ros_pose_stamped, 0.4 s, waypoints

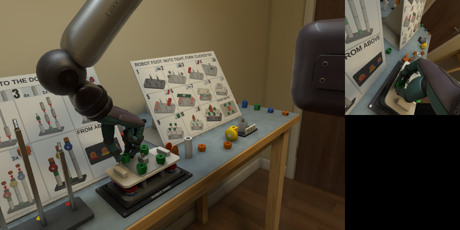R 497 155 77, 1 0 -100, 12 -99 0, 13, tips 16 32 124, 23 59 124, 6 61 124, -10 43 56, -22 42 50. Base. Camera 54 396 329, 71 -63 -31, -68 -73 -6
pose: {position: {x: 0.4972, y: 0.1552, z: 0.0769}, orientation: {x: -0.998, y: -0.059, z: -0.004, w: 0.002}}
gripper: {position: 0.0131}
thumb: {thumb_x: 0.0159, thumb_y: 0.0318, thumb_z: 0.1239}
index: {index_x: 0.0233, index_y: 0.0586, index_z: 0.1243}
middle: {middle_x: 0.0061, middle_y: 0.0611, middle_z: 0.1244}
ring: {ring_x: -0.0100, ring_y: 0.0428, ring_z: 0.0556}
little: {little_x: -0.0219, little_y: 0.0417, little_z: 0.0504}
base: {forward: 0.0000, left: 0.0000, turn_left: 0.000}

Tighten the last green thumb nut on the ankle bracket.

pose: {position: {x: 0.4952, y: 0.1539, z: 0.0760}, orientation: {x: -0.894, y: 0.448, z: 0.000, w: 0.001}}
gripper: {position: 0.0000}
thumb: {thumb_x: 0.0180, thumb_y: 0.0491, thumb_z: 0.1180}
index: {index_x: 0.0223, index_y: 0.0543, index_z: 0.1223}
middle: {middle_x: 0.0059, middle_y: 0.0535, middle_z: 0.1213}
ring: {ring_x: -0.0103, ring_y: 0.0426, ring_z: 0.0557}
little: {little_x: -0.0213, little_y: 0.0413, little_z: 0.0511}
base: {forward: -0.0002, left: -0.0002, turn_left: 0.000}
